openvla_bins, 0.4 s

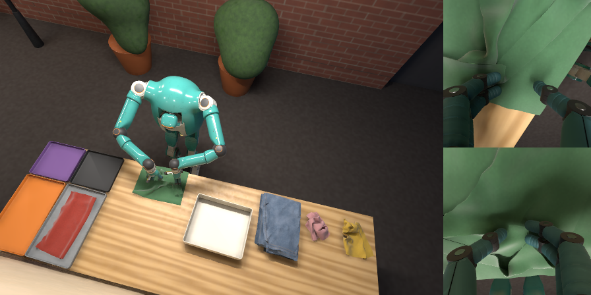R -476 224 1753, -4 49 87, -97 -22 7, 25, tips 0 -23 145, 12 19 145, -12 19 145. L -312 222 1753, -6 48 87, -12 -87 47, 46, tips 0 32 145, 12 -31 147, -12 -30 146. Base. Camera 2483, 5 -48 -87

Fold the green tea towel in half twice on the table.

128 128 127 128 128 128 51 128 128 128 128 128 128 128 128 128 128 129 130 128 128 128 94 128 128 128 128 128 128 128 128 128 128 128 128
